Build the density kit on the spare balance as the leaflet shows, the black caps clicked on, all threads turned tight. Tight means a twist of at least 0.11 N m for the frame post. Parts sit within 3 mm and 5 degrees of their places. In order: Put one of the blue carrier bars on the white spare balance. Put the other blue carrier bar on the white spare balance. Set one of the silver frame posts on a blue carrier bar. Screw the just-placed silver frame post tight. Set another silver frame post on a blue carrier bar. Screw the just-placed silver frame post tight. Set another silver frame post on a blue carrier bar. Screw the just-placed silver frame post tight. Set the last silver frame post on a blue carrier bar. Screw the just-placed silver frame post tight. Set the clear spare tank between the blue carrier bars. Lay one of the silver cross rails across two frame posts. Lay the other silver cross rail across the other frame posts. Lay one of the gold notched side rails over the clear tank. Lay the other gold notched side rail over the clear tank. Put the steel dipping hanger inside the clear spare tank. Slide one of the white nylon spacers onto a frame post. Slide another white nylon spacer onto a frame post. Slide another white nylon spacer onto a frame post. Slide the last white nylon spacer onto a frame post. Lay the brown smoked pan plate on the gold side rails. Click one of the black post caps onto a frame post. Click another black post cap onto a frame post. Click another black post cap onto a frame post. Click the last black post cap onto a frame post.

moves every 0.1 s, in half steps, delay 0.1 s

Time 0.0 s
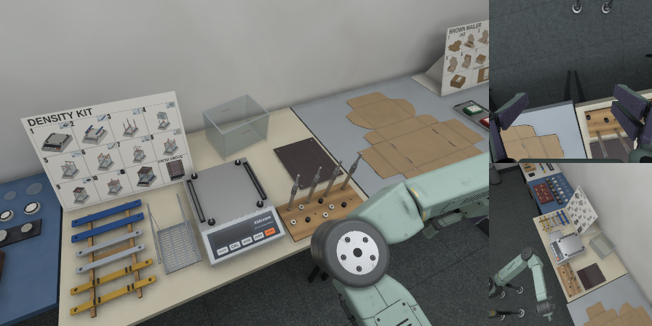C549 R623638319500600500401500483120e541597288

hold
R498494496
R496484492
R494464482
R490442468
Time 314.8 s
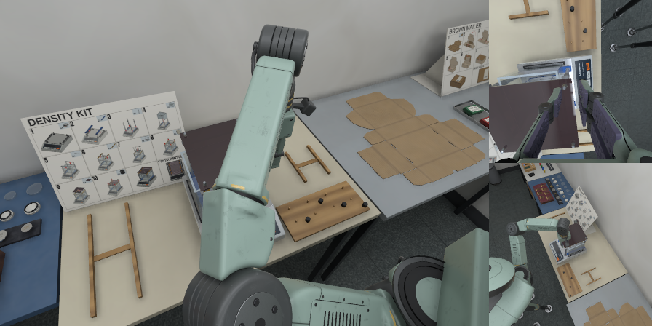C549 R517608346499600500528501404026e498580264

R599556490e484524529
R579576492e476538529
R562594497
R544602497
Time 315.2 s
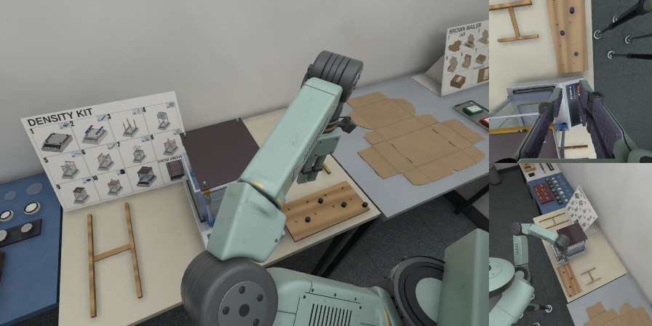C549 R540622344499600500528501404026e494586270

R535610498e475552521
R530614498e469570531
R527610499e477556528
R525598497e486538520
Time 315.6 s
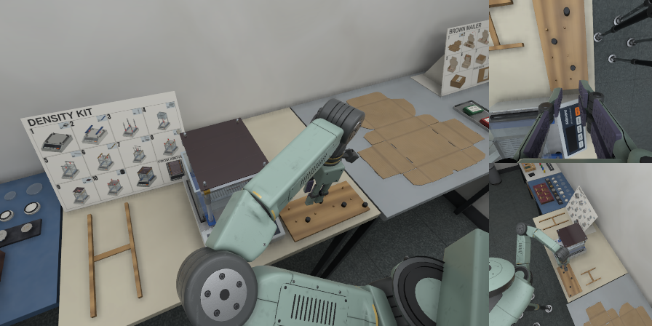C549 R548647343500600500528500404026e489598276

R518580497
R510558498
R503534500
R500514500
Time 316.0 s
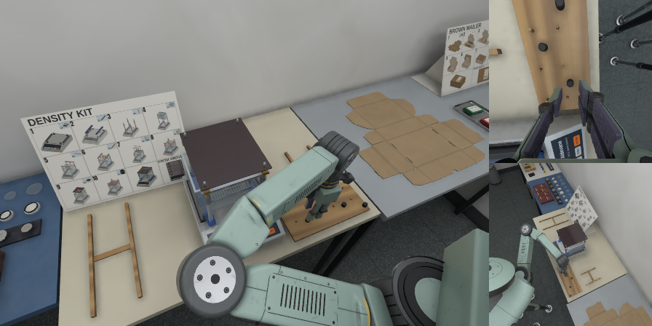C549 R551663343500600500528500404026e488602278

hold
hold
R500500500
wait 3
R503500500
hold
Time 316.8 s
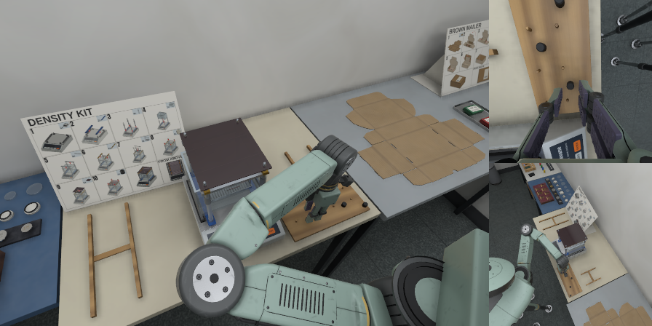C549 R551664343500600500528500404026e488602278

hold
hold
R500508500
R500518500
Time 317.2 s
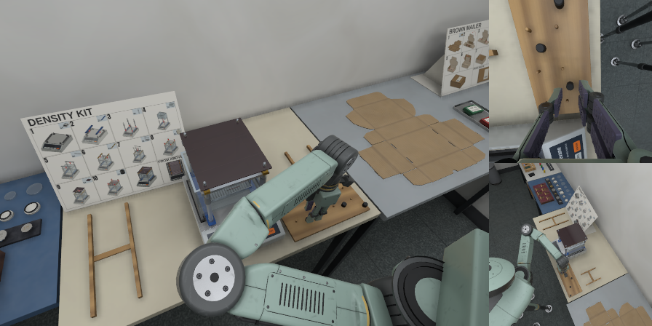C549 R551664343500600500528500404026e488602279

R499530502
R499536502
R499530502
R500522500
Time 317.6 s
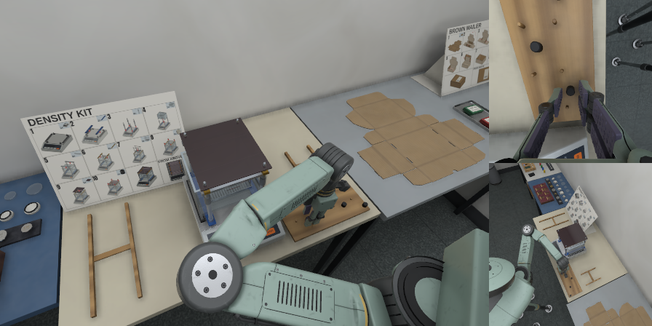C549 R551671343500600500528500404026e487605280

hold
R500502500
hold
R500500500500500500474
hold
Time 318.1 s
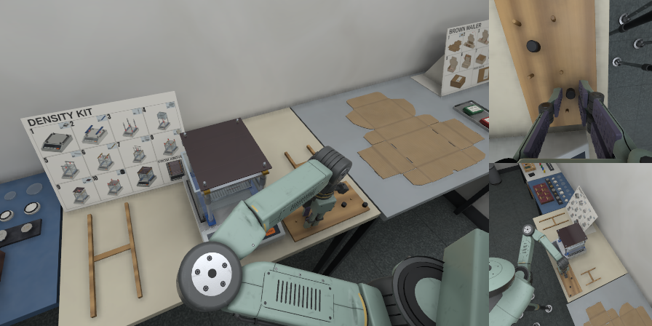C549 R551673343500600500528500404025e487606280

hold
hold
hold
hold
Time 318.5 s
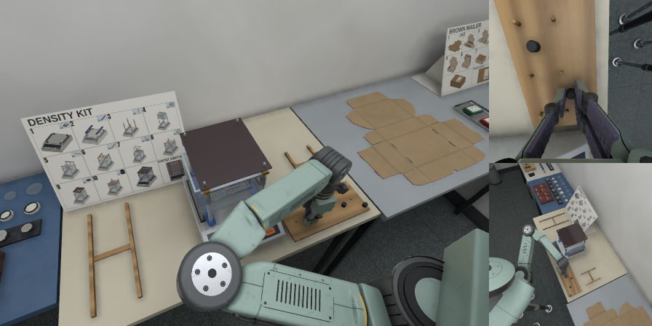C549 R551673343500600500528500404013e487606280

hold
hold
hold
hold
R500488500
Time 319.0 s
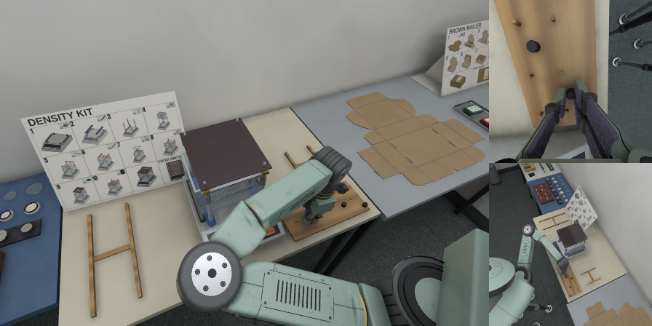C549 R551673343500600500528500404012e487606280

R499470502
R493444502
R489420504
R482400506
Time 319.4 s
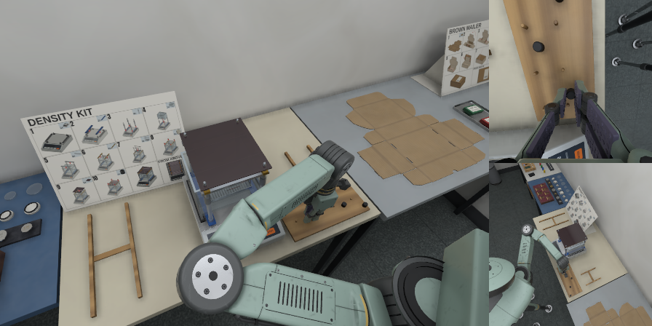C549 R551666343500600500528500404012e487603278

R475390508
R472386508
R471386510
R470384512
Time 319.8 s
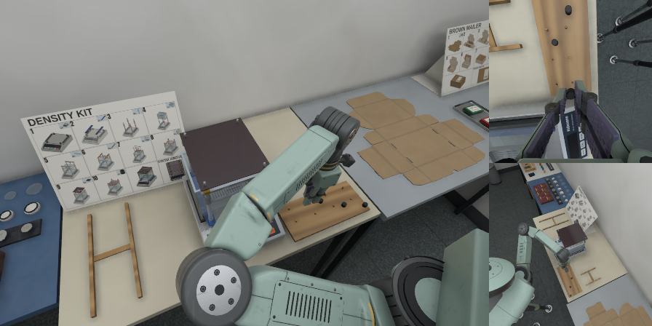C549 R545640345500600501528501404012e491594274

R466386513
R449396518
R433410522
R413432530
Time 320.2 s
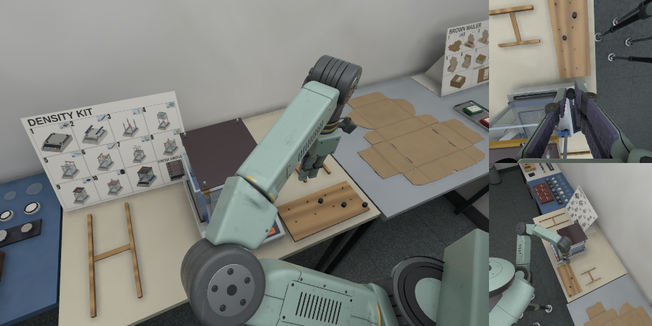C549 R536616348500600500528500404012e494587275

R398454536
R387476540
R385492540e497506516
R385500540e502500517
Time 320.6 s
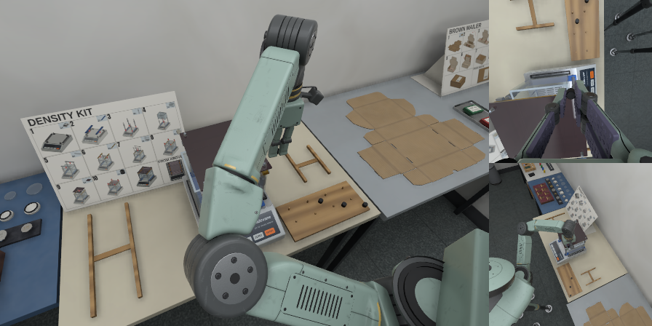C549 R517607355501600500528500404012e494588278

R386502538e505496522
R383502539e506494531
R385502540e508494540
R382502540e512494551
